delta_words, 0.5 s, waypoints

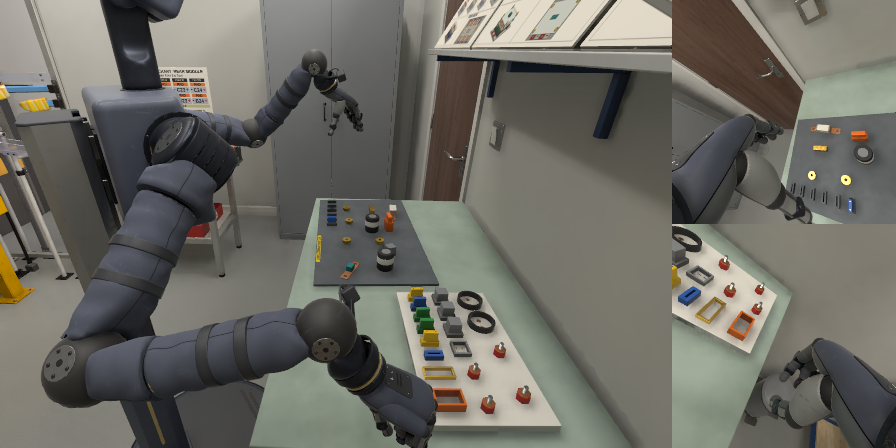R 95 491 309, 0 100 0, 99 0 -12, 10, tips 16 29 123, 16 65 124, 6 43 73, -10 40 65, -21 39 59. L 33 232 1121, 0 100 0, -81 0 -59, 96, tips 15 12 123, 21 -106 124, 4 -106 125, -13 -107 122, -28 -104 102. Base. Camera 572, 0 45 89, 100 0 0

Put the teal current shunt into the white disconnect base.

R right 74 up 4 away 93 ccw 33 open 9t499494501i499505501m500500501r500500501l500500500 L right 0 B500500500
